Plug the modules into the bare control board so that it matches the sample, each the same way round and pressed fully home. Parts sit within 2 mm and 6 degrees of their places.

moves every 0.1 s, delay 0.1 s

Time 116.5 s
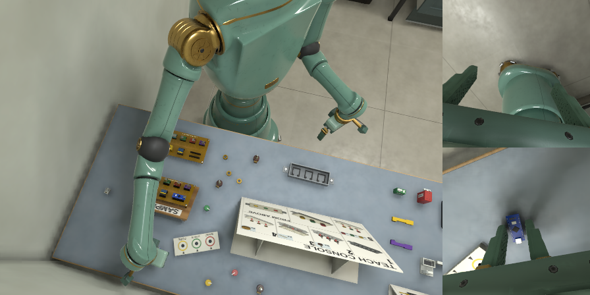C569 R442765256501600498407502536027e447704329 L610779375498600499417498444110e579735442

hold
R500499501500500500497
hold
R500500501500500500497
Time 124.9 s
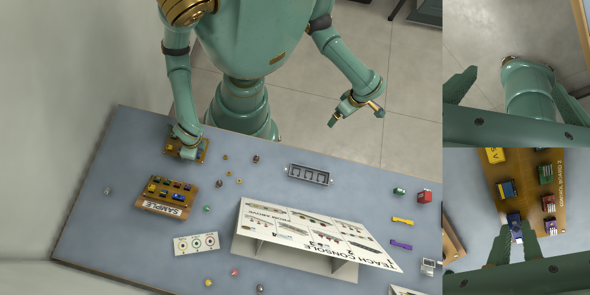C569 R471759343498600499527502596017e460698415 L610748375498600499417498444110e579703442

R499502500
R499502500
R500502500
R500502500
R500500500
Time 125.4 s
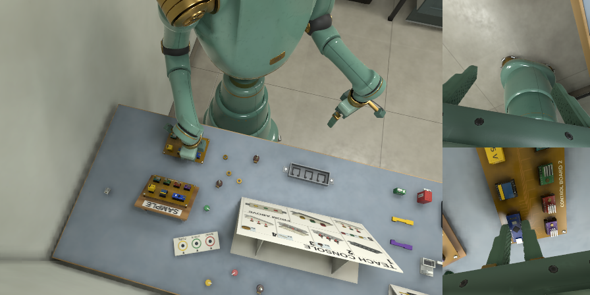C569 R471760343498600499527502596017e459698415 L610748375498600499417498444110e579703442

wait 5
R500501499
R500503499
R500505499
R500505499
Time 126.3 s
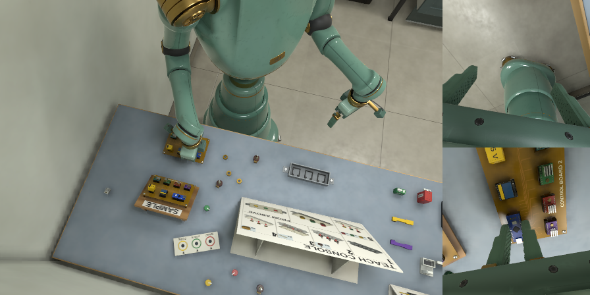C569 R471760343498600499527502596017e460698414 L610748375498600499417498444110e579703442

R500505499
R500505499
R500504499
R500505500
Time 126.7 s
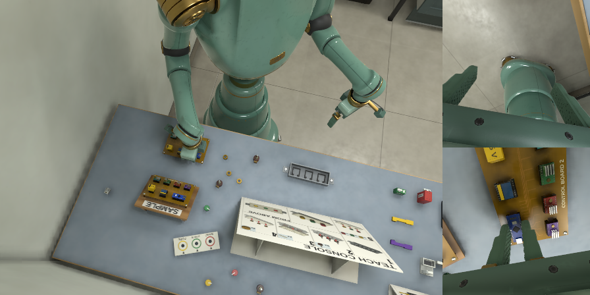C569 R471761343498600499527502596017e459698414 L610748375498600499417498444110e579703442

hold
R500506499
hold
hold
R500507499
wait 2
